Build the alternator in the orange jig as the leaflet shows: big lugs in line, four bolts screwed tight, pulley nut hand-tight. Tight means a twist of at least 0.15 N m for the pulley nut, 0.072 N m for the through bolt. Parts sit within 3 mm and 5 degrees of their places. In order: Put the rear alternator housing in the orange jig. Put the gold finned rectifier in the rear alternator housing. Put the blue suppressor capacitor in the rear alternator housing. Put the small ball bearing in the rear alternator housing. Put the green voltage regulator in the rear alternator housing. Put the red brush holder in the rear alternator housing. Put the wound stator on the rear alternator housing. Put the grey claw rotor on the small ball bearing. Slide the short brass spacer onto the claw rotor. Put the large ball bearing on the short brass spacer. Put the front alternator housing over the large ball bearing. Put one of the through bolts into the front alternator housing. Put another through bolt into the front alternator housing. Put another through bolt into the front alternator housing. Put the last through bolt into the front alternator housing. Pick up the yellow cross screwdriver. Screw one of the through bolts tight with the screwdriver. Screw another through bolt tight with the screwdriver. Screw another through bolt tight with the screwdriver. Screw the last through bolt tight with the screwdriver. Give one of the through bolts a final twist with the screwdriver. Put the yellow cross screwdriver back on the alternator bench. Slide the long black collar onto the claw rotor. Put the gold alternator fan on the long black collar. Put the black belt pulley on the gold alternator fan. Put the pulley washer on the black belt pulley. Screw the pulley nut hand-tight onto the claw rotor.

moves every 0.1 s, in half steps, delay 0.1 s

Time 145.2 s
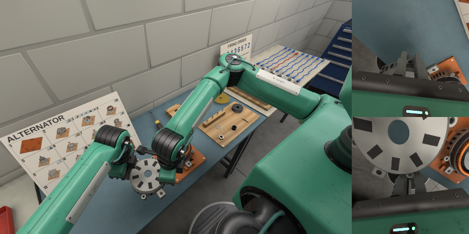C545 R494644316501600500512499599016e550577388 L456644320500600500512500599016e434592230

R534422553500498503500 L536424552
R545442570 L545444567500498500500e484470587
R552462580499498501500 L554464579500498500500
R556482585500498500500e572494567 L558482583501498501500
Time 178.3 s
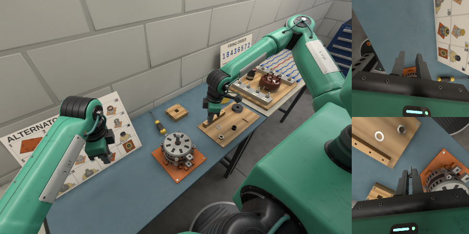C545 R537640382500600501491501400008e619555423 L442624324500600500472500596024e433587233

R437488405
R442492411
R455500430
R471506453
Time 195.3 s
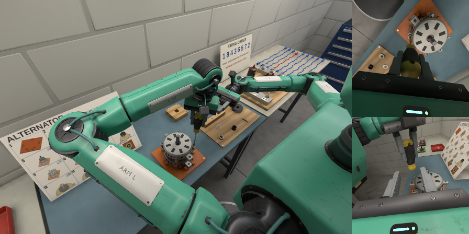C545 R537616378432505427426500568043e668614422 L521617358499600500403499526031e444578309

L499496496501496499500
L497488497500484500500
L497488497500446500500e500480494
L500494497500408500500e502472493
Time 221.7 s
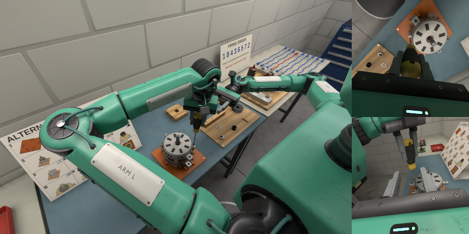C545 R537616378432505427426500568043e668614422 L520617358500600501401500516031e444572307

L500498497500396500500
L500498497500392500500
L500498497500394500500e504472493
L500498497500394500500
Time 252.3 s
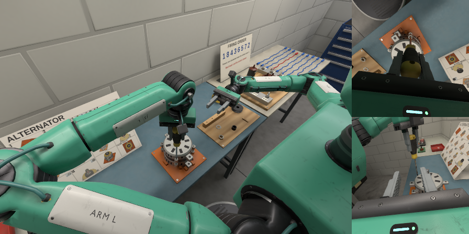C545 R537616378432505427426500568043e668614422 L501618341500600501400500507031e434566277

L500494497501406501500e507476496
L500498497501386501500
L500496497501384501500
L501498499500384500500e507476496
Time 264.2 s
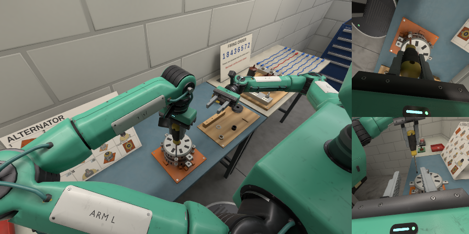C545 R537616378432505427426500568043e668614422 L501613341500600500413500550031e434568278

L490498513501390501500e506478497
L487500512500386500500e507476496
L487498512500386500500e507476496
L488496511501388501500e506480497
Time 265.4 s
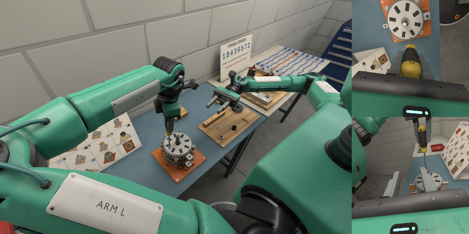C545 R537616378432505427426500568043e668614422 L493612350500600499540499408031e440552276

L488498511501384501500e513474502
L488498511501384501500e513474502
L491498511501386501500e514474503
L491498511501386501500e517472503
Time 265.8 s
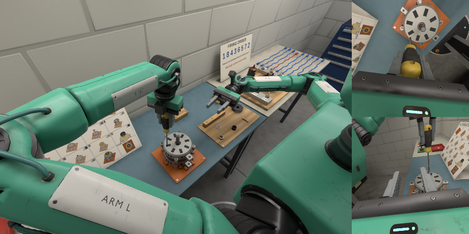C545 R537616378432505427426500568043e668614422 L491612353500600499595500470031e442546275

L490498513501386501500e517472503
L488496511501386501500e518470505
L488498511501386501500e520470506
L488498511501386501500e523470506
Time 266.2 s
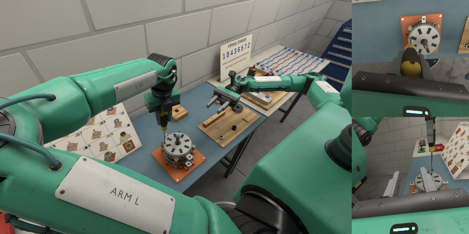C545 R537616378432505427426500568043e668614422 L488612356500600499585500552031e446540276

L490498513501386501500e524468508
L490498513501386501500e525468509
L490504513501386501500e510490513
L490510510501392501500e497506514
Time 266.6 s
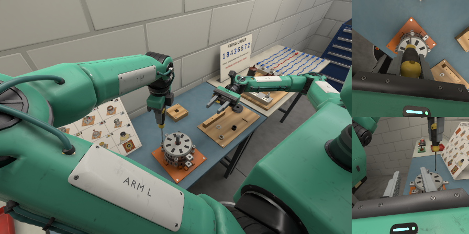C545 R537616378432505427426500568043e668614422 L486613360500600500518500598031e451533277

L491510505501432499500e494510511
Le497506506
L500498497500496500500
hold
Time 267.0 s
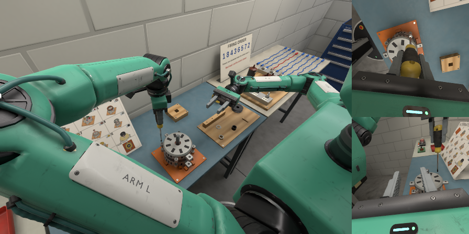C545 R537616378432505427426500568043e668614422 L484614361501600500477500597031e451534278

hold
L503506497
L503512497
L501514499
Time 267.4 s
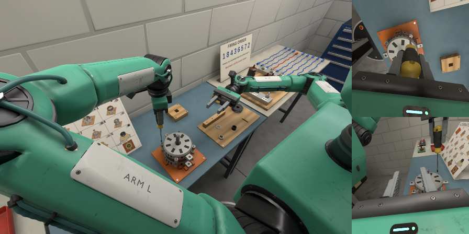C545 R537616378432505427426500568043e668614422 L485615361500600500477500597031e451534278

L501512499500506500500
L501506499500534500500
L502504496500564500500
L500504497500578497500
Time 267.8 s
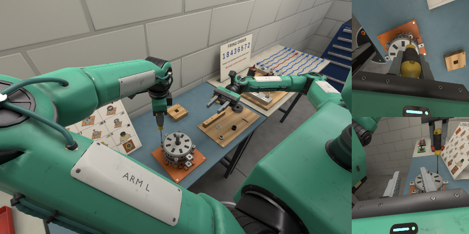C545 R538616378432505427426500568043e668614422 L485617361500600500493500600031e450535279

L500504497500582497500
L500504497499582499500
L500504497499582499500e486524505
L500506497500580497500
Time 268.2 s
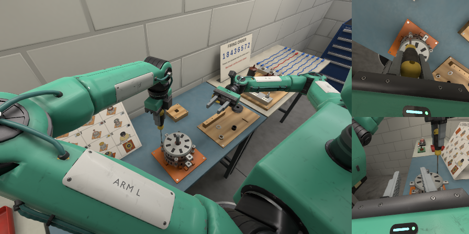C545 R537616378432505427426500568043e668614422 L485617361500600500550500586031e446541280

L500506497500582497500
L500506497500582497500
L500506497499584499500e490524507
L502504496499594499500
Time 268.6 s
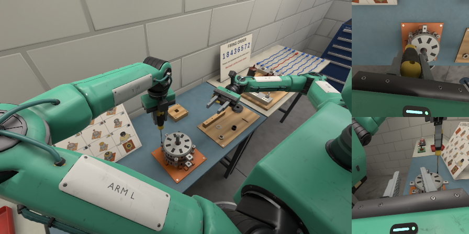C545 R537616378432505427426500568043e668614422 L485617361500600499590500543031e443546280

L502504496499606499500
L500504497499612499500e486530505
L499504496500612497500
L500504497500612497500e489528503
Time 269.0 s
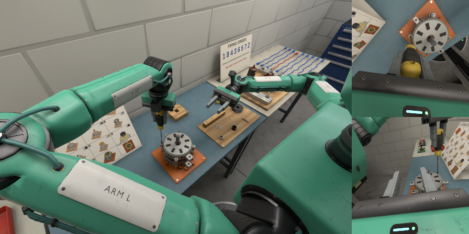C545 R537616378432505427426500568043e668614422 L485617361499600499595500468031e441551281

L500504497499614499500
L500504497499614499500
L500504497499614499500e491526505
L500504497499612499500
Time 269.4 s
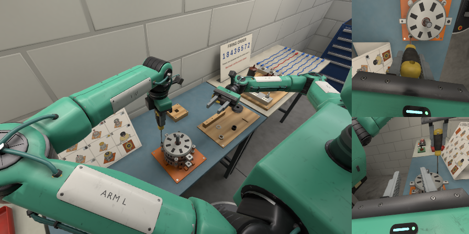C545 R537616378432505427426500568043e668614422 L485617361499600500540500408031e439557281

L500504497499612499500
L500504497499614499500e491526505
L500504497499612499500
L500502497499614499500e494522506
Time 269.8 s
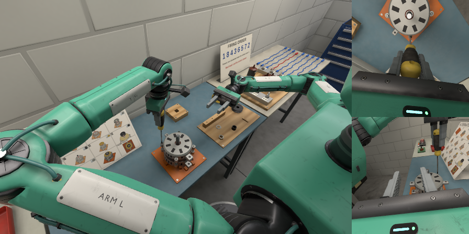C545 R537616378432505427426500568043e668614422 L485617361499600500460500408031e437561282

L500502497499614499500
L500502497499614499500e494524506
L503502497500604500500
L503494497500562500500
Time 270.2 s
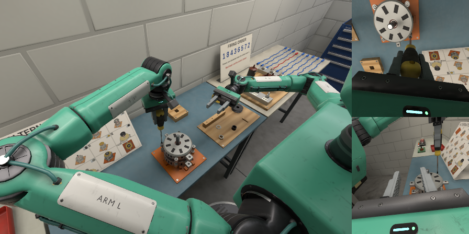C545 R537616378432505427426500568043e668614422 L484617361500600500405500468031e436566282

L500488497500510500500
L500488497500452500500e504484499
L500494497500406500500e507476499
L501496499501386501500
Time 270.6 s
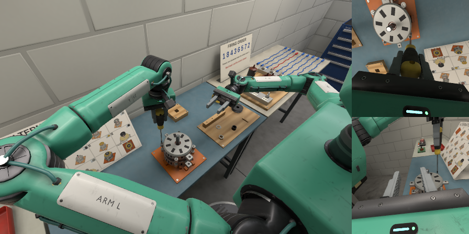C545 R537616378432505427426500568043e668614422 L485616361500600500408500460031e436566282

L501498499501384501500
L500498497503384500500e507480499
L500498497503382500500
L502498496500384500500e508476500
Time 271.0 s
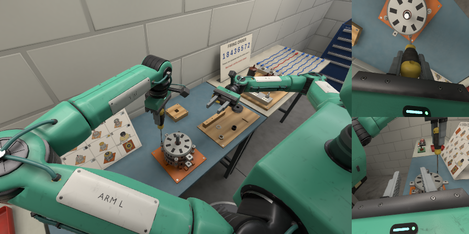C545 R537616378432505427426500568043e668614422 L484616361499600500481500402031e437560281

L502500496500384500500
L500498497501382501500e510476499
L500498497501382501500
L501496499501384501500e510474499
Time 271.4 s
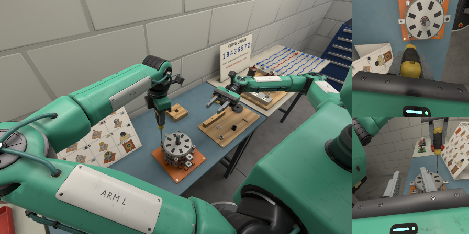C545 R537616378432505427426500568043e668614422 L485616361499600499554500416031e439556281

L501498499501384501500
L501498499501384501500e511474500
L500498497501382501500
L502498496500382500500e514472497
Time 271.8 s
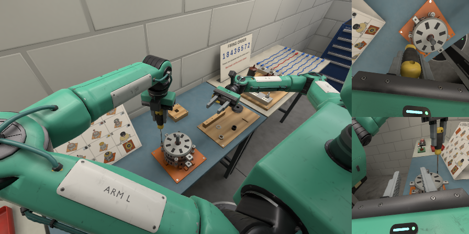C545 R537616378432505427426500568043e668614422 L485616361500600499599500487031e441550280

L503498497501382501500
L501498499501382501500
L501498499501384501500e517468500
L500498497501384501500
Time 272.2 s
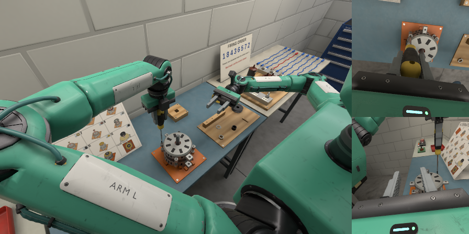C545 R537616378432505427426500568043e668614422 L485616361500600499574500567031e444545280

L500496497501384501500e523464500
L501498499500382500500
L501498499500390500500
L500498497501432501500e518478502
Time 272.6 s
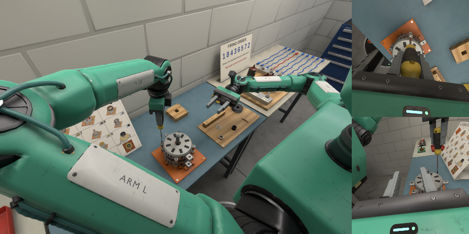C545 R537616378432505427426500568043e668614422 L485616361501600500497500600031e449537279

L500498497501474501500
hold
hold
L500504497
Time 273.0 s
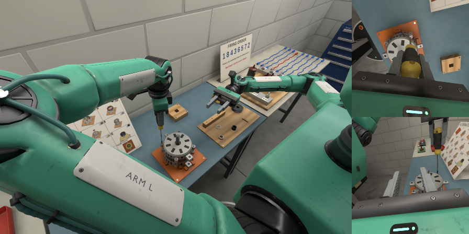C545 R537616378432505427426500568043e668614422 L485616361500600500476500597031e451534279

L500510497501510499500
L500510497500550497500
L500504497499592499500
L500504497499614499500e474538508
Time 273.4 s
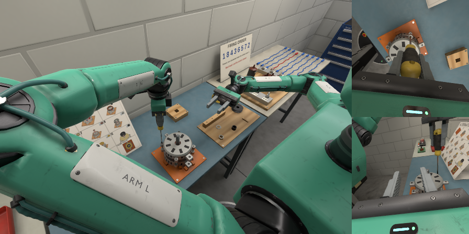C545 R537616378432505427426500568043e668614422 L485617361500600500511500599031e448538279

L500504497499618499500
L500504497499618499500
L499504496499618499500e480538505
L499504496499620499500
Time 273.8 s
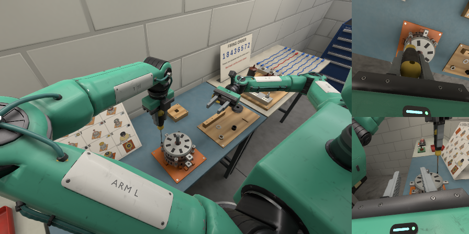C545 R537616378432505427426500568043e668614422 L485617361500600499576500565031e445543280

L499504496499622499500e484532507
L499504496499620499500
L499504496499620499500
L500504497499618499500e489530508
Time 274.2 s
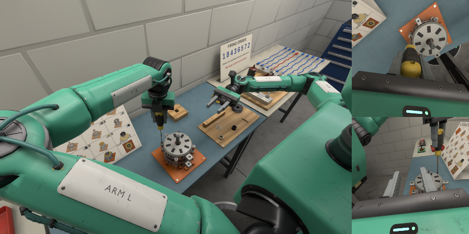C545 R537616378432505427426500568043e668614422 L485617361500600499598500482031e441550280

L500504497497620500500
L500504497499620501500
L499504496500620500500e491526505
L497504497499620499500
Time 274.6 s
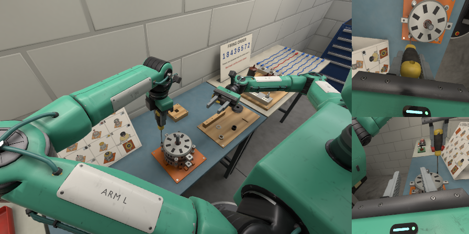C545 R537616378432505427426500568043e668614422 L485617361499600500540500408031e438557281

L499504499499620499500
L499504499499620501500e493526507
L500504497500620500500
L500504497500620500500e494522503
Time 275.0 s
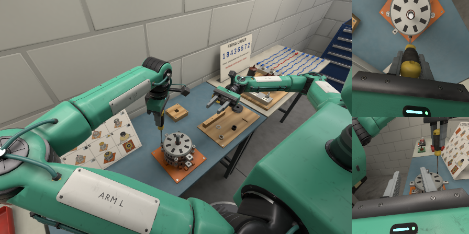C545 R537616378432505427426500568043e668614422 L485617361499600500455500411031e437562282

L500502497500620500500
L500502497500620500500
L499502499500612500500e494522506
L499494499500568500500
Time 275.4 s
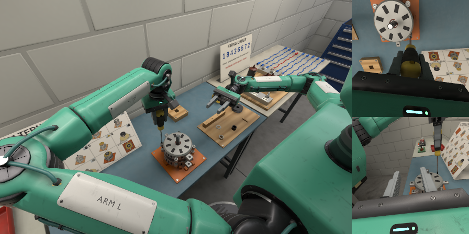C545 R537616378432505427426500568043e668614422 L484618361500600501406500466031e436566282

L500488497500512500500
L501488499501450501500
L501494499501406501500e506480500
L500498497501388501500
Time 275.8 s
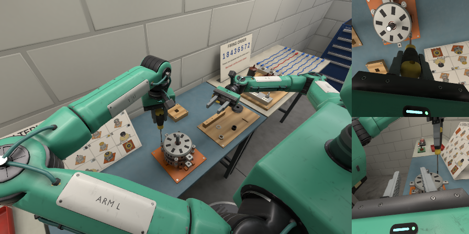C545 R537616378432505427426500568043e668614422 L484616361499600501413500451031e436564282

L500498497501384501500e508476500
L500498497500384500500
L502498496500382500500
L501498499501384501500e508476500
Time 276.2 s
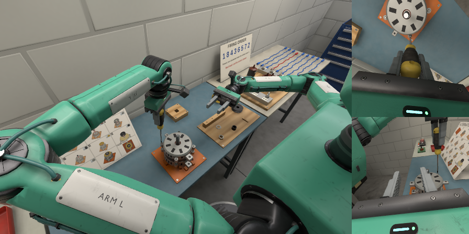C545 R537616378432505427426500568043e668614422 L484616361499600500470499404031e437560281

L501498499501384501500
L502496496501382501500
L502498496501382501500e509476497
L500498497503384500500
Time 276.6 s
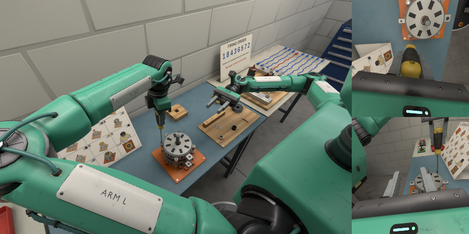C545 R537616378432505427426500568043e668614422 L484616361499600499553500415031e439556281

L500498497501382501500e513474502
L500498497500382500500
L501498499501384501500e514472500
L503498497501384501500
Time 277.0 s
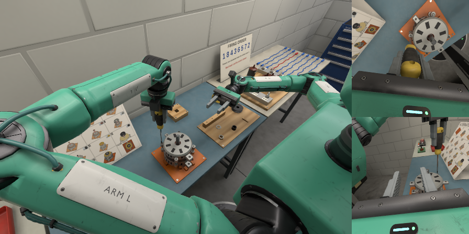C545 R537616378432505427426500568043e668614422 L484616361500600499599499486031e441550280

L503498497501382501500e516468499
L501498499501382501500
L501498499501382501500e520468500
L501498499500382500500
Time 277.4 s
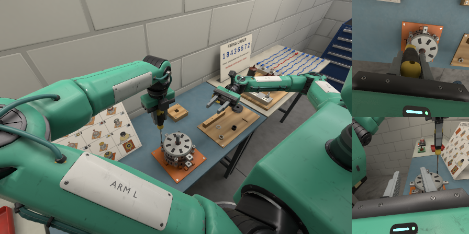C545 R537616378432505427426500568043e668614422 L485616361501600499566500575031e446542279

L500496497500384500500e521466499
L500498497501382501500
L501498499501392501500
L501498499500430500500e508490503
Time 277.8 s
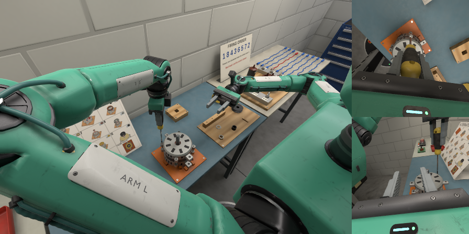C545 R537616378432505427426500568043e668614422 L485616361501600500497500600031e449536279

L500498497500474500500
hold
hold
L501506499
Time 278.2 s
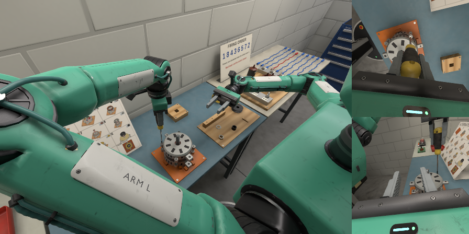C545 R537616378432505427426500568043e668614422 L485616361501600500477500597031e450534279

L501512499501508501500
L501510499500548500500
L500504497500592500500
L500504497499614499500
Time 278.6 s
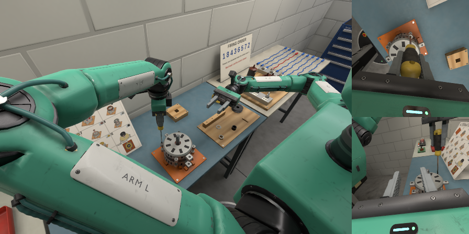C545 R538616378432505427426500568043e668614422 L485618361500600500511500599031e448538280

L499504496499618499500e476540504
L499504496500620497500
L499504496500620497500e479536501
L500504497499620499500
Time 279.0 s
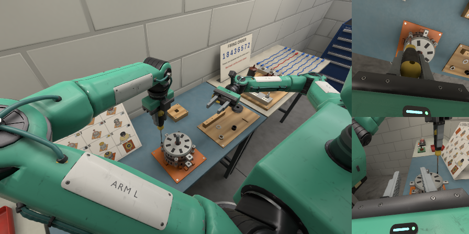C545 R537616378432505427426500568043e668614422 L485618361500600499576500565031e444544280

L500504497500622500500
L500504497499622499500e484534507
L500504497499618499500
L500504497499620499500e487532507
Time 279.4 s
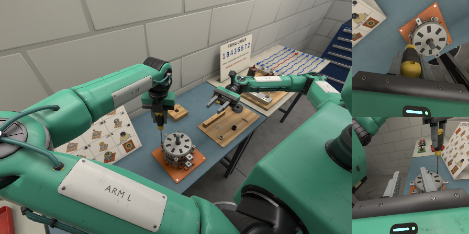C545 R537616378432505427426500568043e668614422 L485618361500600499598500482031e441550281

L499504496500618497500
L500504497500620497500e490528504
L500504497499620499500
L500504497499620499500
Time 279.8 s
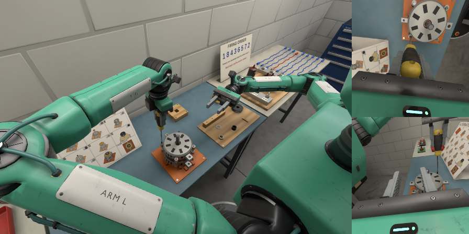C545 R537616378432505427426500568043e668614422 L485618361499600500549500413031e439556281

L500504497499620499500e490528504
L500504497499618499500
L500504497499620499500e494522506
L500504497499620499500
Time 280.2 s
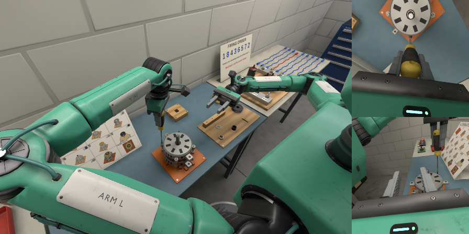C545 R537616378432505427426500568043e668614422 L485618361499600500466500406031e437561282

L500504497499620499500
L500504497499618499500e494524506
L500502497499612499500
L500496497500568500500
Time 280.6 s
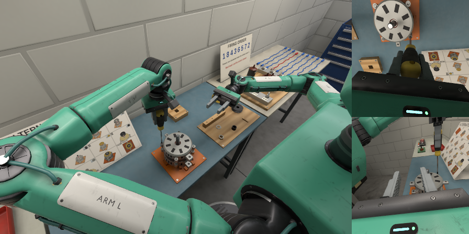C545 R537616378432505427426500568043e668614422 L484618361500600501406500466031e436566282

L500488497500510500500
L500488497500452500500e504486502
L503492497501408501500e506478500
L503498497501388501500e506480500
